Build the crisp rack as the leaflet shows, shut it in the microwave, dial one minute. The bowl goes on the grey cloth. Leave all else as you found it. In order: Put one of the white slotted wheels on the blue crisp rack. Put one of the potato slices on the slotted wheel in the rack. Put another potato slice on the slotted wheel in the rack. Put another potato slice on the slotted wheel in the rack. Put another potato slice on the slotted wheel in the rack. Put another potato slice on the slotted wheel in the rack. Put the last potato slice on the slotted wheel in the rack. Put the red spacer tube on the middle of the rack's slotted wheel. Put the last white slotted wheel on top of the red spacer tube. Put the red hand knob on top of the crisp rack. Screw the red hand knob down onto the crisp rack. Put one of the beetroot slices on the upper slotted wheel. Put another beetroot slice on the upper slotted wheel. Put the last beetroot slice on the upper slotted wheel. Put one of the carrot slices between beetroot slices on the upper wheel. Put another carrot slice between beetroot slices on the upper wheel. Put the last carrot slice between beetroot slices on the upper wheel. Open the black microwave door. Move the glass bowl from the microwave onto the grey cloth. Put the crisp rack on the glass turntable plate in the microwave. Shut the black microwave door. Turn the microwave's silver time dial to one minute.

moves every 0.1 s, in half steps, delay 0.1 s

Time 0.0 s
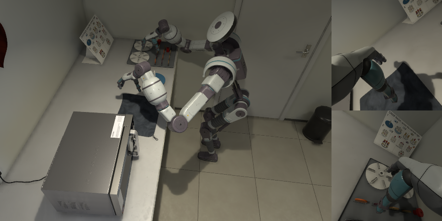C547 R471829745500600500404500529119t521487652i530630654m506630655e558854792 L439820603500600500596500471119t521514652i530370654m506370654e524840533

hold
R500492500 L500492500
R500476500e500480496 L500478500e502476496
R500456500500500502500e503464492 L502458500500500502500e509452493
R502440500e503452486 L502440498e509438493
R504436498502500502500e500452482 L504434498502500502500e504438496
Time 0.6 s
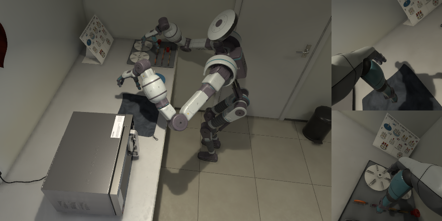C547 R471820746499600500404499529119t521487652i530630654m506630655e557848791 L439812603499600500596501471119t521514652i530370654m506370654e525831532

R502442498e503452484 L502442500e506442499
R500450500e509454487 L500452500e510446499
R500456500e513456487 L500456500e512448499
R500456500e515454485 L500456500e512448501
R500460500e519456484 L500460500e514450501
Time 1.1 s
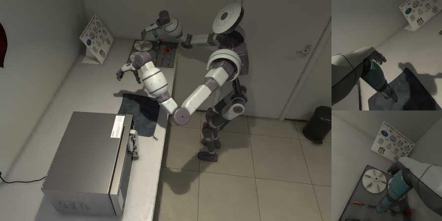C547 R471806745498600501404498529119t521487652i530630654m506630655e559835786 L440798602499600501596501471119t521514652i530370654m506370654e527817532

R500470500e524462482 L500468500e518452502
R498486500498500498500e530470480 L498484500498500498500e520460502
R498510500e522494482 L496508502e514482501
R498516502500500498500e509508489 L496514502
hold
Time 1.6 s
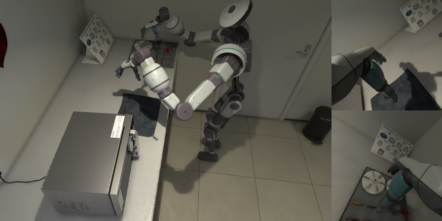C547 R472805746500600500404501529119t521487652i530630654m506630655e565831782 L439796602500600500596500471119t521514652i530370654m506370654e531810532

hold
hold
hold
B498503499
B494507498
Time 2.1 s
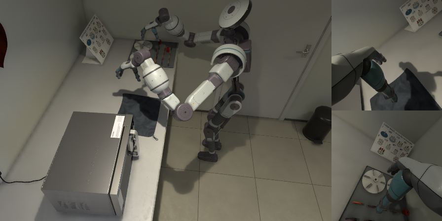C547 R472804746500600500404500529119t521487652i530630654m506630654e564830782 L439795603500600500596500471119t521514652i530370654m506370654e530809532

B490514496
B485520495
B481525493
B478529492
B476533491
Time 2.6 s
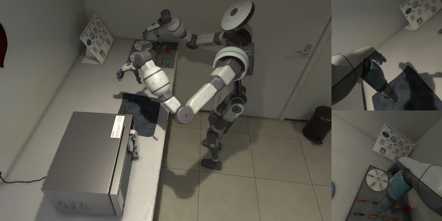C547 R477804738500600500405500531119t521487652i530630654m506630655e569830774 L442795595500600500595500469119t521514652i530370654m506370654e532809525

B474536491
B472537490
B472538490
B472538490
B473536490
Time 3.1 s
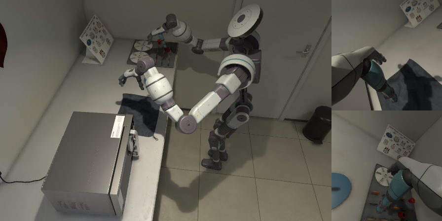C547 R488804719500600500406500535119t521487652i530630654m506630655e583830750 L448795578500600500594500465119t521514652i530370654m506370654e535809503

B475533491
B478530492
B481526493
B484521494
B488516496
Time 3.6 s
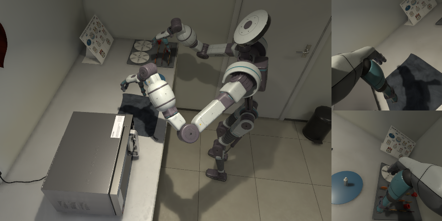C547 R496804705500600500407500537119t521487652i530630654m506630655e592830734 L452795565500600500593500463119t521514652i530370654m506370654e537809488

B493510497
hold
hold
hold
hold
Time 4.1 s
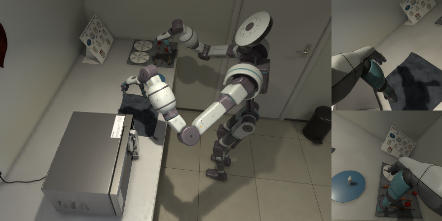C547 R497804704500600500407500538119t521487652i530630654m506630655e593830732 L452795564500600500593500462119t521514652i530370654m506370654e537809486

hold
hold
hold
hold
hold
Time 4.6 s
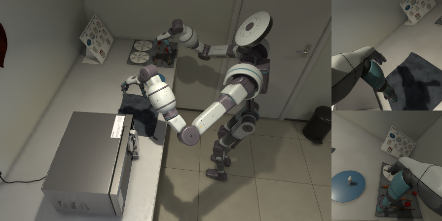C547 R497804703500600500407500538119t521487652i530630654m506630655e593830732 L453795564500600500593500462119t521514652i530370654m506370654e537809486

hold
hold
E490494
E465480
E433461
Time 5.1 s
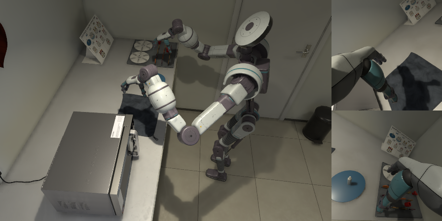C547 R497804703500600500407500538119t521487652i530630654m506630655e593830732 L452795564500600500593500462119t521514652i530370654m506370654e537809486

E408447
E404444
E423455
hold
hold
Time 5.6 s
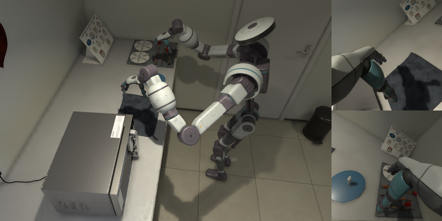C547 R497804703500600500407500538119t521487652i530630654m506630655e593830732 L452795564500600500593500462119t521514652i530370654m506370654e537809486

hold
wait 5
Li501500500
Li502500500m501500500
Li503500500m503500500
hold
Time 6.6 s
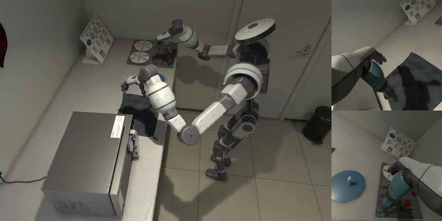C547 R497804704500600500407500538119t521487652i530630654m506630655e593830732 L452795564500600500593500462119t521514652i532371654m507370654e537809486

hold
hold
Li501500500
hold
hold
Ri501500500
Ri502500500m502500500
Ri503500500m503500500
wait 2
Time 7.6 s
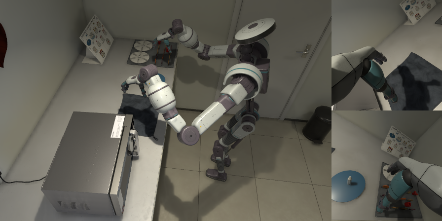C547 R497804703500600500407500538119t521486652i532629654m508630655e593830732 L452795564500600500593500462119t521514652i534371654m509370654e537809486

hold
Ri501500500
hold
R494504505t500503501i500494501m500497500e504494507 L500502500503498501500t500497501i500506501m500503500
R482508514500502500500t500506501i500491501m500493500e508482520 L501504497506494503500t500494501i500509501m500507500
R466516529500506500500t500509501i500489500m500490500e510476527 L503506494512488505500t500491501i500511500m500510500
R450522547500508500500t500510501i500490500m500489500e502482517 L504510491520480508500t500490501i500510500m500511500
R438530558498510501500t500510500i500490500m500489500e496490505 L503512489525476509500t500490500i500510500m500511500
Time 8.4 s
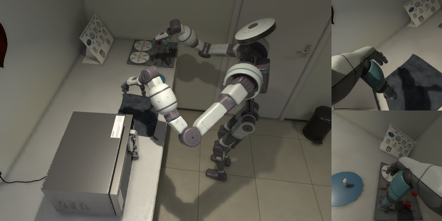C547 R491807709501600500409500541102t522496653i533617654m509620654e594826735 L453796563496600508595507470102t522504653i534383654m509380654e541812483

R428532561499510503500t500511500i500489500m500489500 L502514487526474511500t500489500i500511500m500511500
R424534562501510502500t500511500i500489500m500489500 L502512487526474511500t500489500i500511500m500511500
R423538563501510502500t500510500i500489500m501489500 L505516488526474511500t500490500i500511500m500511500
R424538565501512502500t500511500i500489500m501489500 L506516490526474511500t500489500i500510500m500511500
R424536567501512502500t500510500i500489500m500489500 L506514490526472511500t500490500i500505500m500510500
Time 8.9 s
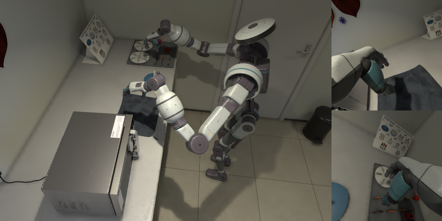C547 R472816725501600499413501549069t522512653i533600655m509603655e589823733 L453799561482594529598520497069t522488653i534400655m509397654e553823477

R426536566502510504500t500510500i500489500m500489500 L506514490526472511500t500492500i500504500m500505500
R424536565502510504500t500509500i500495500m500490500 L507516492526474511500t500498500m501503500
R425538564502512504500t500509500i500496500m500495500 L507518492526474511500t500498500
R426542562502512504500t500500499 L506518490526474511500t500496499i500503499m500504499
R434552555504510503500t501511498i500492499m500494498 L504518491526472511500t499500500i500501500m500501500
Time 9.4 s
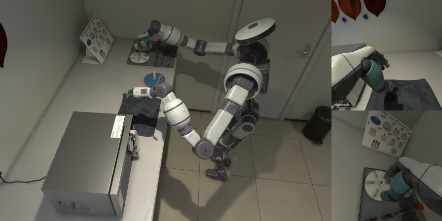C547 R453826742501600499418502558045t522524653i533589655m509591655e580816728 L454802559464582544593527526056t522481653i534404654m509404654e564839480

R450564542504508503500t500501500i501500500m500498500 L505516493526472511500t500499500i500499500
R468566528t500505500i500498500m500497500 L506518495526472511500t500501500
R485554515t499498501i500504500m500502501 L506518495526474511500i500499500
R496532505i500502500 L507516496527474513500
R500516500 L506516495526472511500
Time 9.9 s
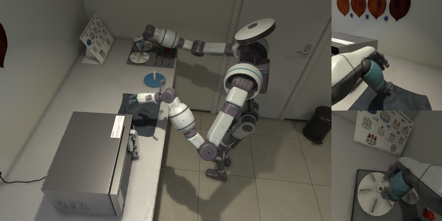C547 R445838749501600500420501560040t522528653i534588654m509588654e576815724 L454806558447568551582526551056t521480653i534404654m509404654e571854490

L506518495526472511500
L504516495526472511500
L505518497526474511500
L504518498526474511500
L504518498526472511500
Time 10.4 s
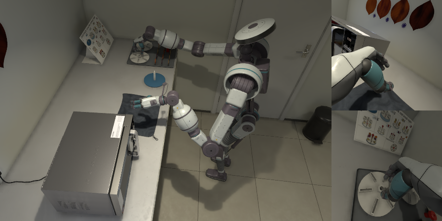C547 R445840749500600500420500560042t521527653i534589654m509589654e577816724 L455809555427547550563517576056t521480653i534404654m509404654e583874513

L504518498526472511500
L504516500526472511500
L504516500524474512500
L503512501521478509500e523526583
L501510502515484508500e514516561
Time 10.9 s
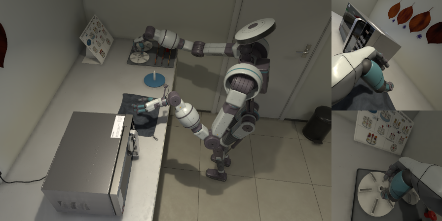C547 R445840749500600500420500560042t521527653i534589654m509589654e577816724 L456812554414530541544504590056t521480653i534404654m509404654e589883533

L498504501509488504500e505508540
L498506501
hold
L500502500500500500500
hold
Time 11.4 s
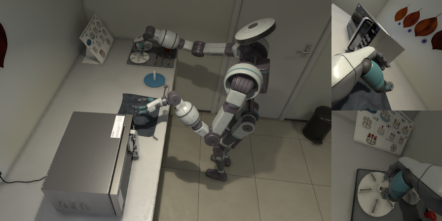C547 R445840749500600500420500560042t521527653i534589654m509589654e577816724 L456813554411526536538500593056t521480653i534404654m509404654e591885542

R500504500
R501518502
R501534502
R501544502
R499542503
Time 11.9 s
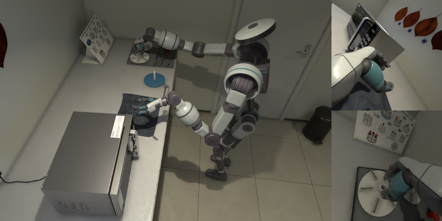C547 R445845749500600500420500560042t521527653i534589654m509589654e578819723 L456813554410526536538500593056t521480653i534404654m509404654e591885542

R500536500
R500524500
hold
hold
Rt500499500
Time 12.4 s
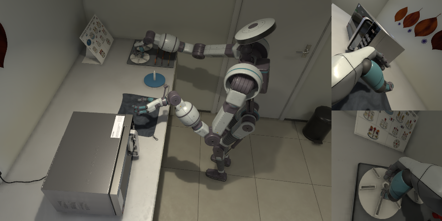C547 R445851749500600500420500560041t521527653i534589654m509589654e578821722 L456813554410526536538500593056t521480653i534404654m509404654e591885542

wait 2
Rt500501500i499500500m500499500
Rt500505500i500496500m500495500
hold
Rt500505500i500496500m500495500
Rt500501500i500496500m500495500
Rt500499500i500496500m500495500
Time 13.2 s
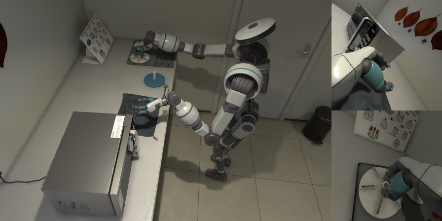C547 R445851749500600500420500560030t522532653i534584654m509583654e578821722 L456813554410526536538500593056t521480653i534404654m509404654e591885542

Rt500498500i500496500m500495500
Ri500496500m500495500
Ri500496500m500495500
Ri500496500m500501500
Ri500496500m500501500
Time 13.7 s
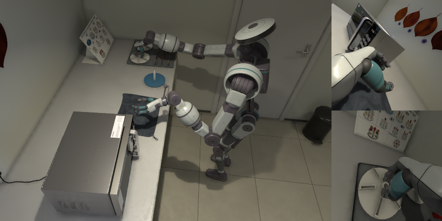C547 R445851749500600500420500560027t521530653i534578654m509577655e578821722 L456813554410526536538500593056t521480653i534404654m509404654e591885542

Rt500502500i499500500m500499500
Rt500508499i499498499m500495499
Rt501514497i499496498m500493497
Rt501514497i500494498
hold
Rt501511498i499495499m499494498
hold
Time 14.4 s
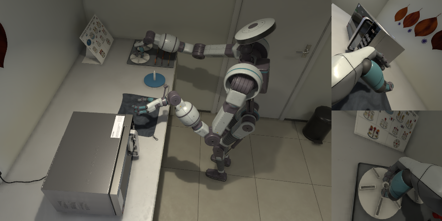C547 R445851749500600500420500560024t521532653i534577654m509576654e578821722 L456813554410526536538500593056t521480653i534404654m509404654e591885542

R500498500
R500482500
R502460499
R504432491t501512497i499494498
R512416476499498498500
R524424447499490498500t501514497i499493498m500494498
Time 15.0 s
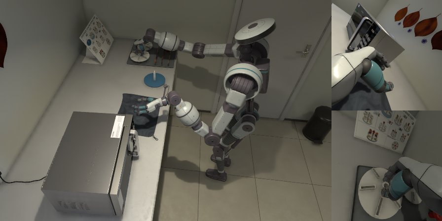C547 R446841748500600500420500560024t521532653i533578654m509576654e577818724 L456813554410526536538500593056t521480653i534404654m509404654e591885542

R536446422499484498500t501515497i499492498m500493498
R544470404499480498500t501516496m500493497
R547474401499480498500
R548476398499480498500
R547478396499480498500
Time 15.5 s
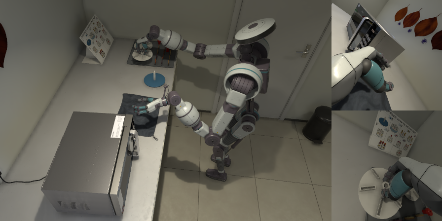C547 R454830729500600501413499550023t521533653i534578655m509575654e582824725 L456813554411526536538500593056t521480653i534404654m509404654e591885542

R547480396498480496500e512522496 L500500500
R548482398496480497500e509518495
R548486398496480497500
R547490396499480498500
R546496394499480498500
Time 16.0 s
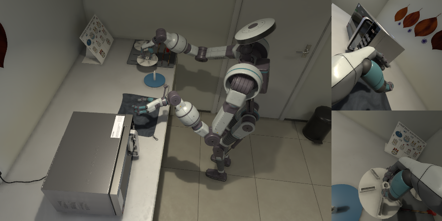C547 R468824701499600500405499532022t521533653i534578655m509575654e586832722 L456813554410526536538500593056t521480653i534404654m509404654e591885542

R546500394498480496500
R544500400498482496500
R542502408499482498500
R532504427499486498500
R523502449499490498500
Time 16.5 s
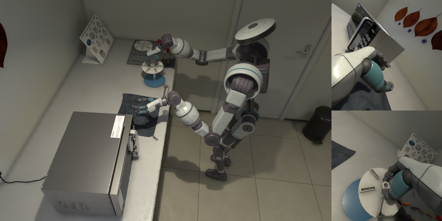C547 R478824678499600501402499518022t520534653i534578655m509575654e586837718 L456813554410526536538500593056t521480653i534404654m509404654e591885542

R511500474
R504502491
Rt503514497i498491497m500494498
hold
hold
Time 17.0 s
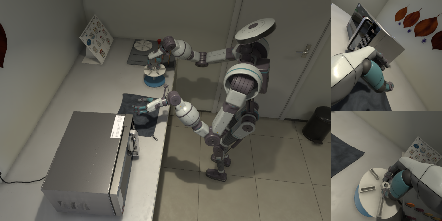C547 R481825671500600500401500514022t521533653i534578655m509575654e585838716 L456813554411526536538500593056t521480653i534404654m509404654e591885542

R500502500499504498500
R498506501500510500500
R497510499500510500500
R499512498500506500500
R500512500500504500500
